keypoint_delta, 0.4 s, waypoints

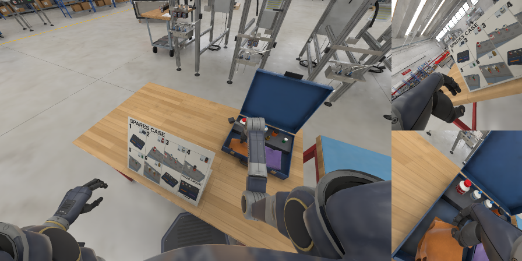R 271 642 421, -9 98 -17, 50 19 84, 0, tips 16 42 122, 23 56 124, 6 54 123, -10 43 56, -22 42 51. L -369 552 121, 3 91 42, -7 42 -90, 31, tips 15 -24 124, 23 -69 125, 7 -70 125, -10 -40 66, -21 -39 59. Base. Head -8 52. Camera 690, 0 79 62, 100 0 0

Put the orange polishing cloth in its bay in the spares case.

R504506507t500510496i499495498m500496498r500500500l500500500 L500500500499502496500498504t500500500i500500500m500500499r500500500l500500500 B500500500 E500500
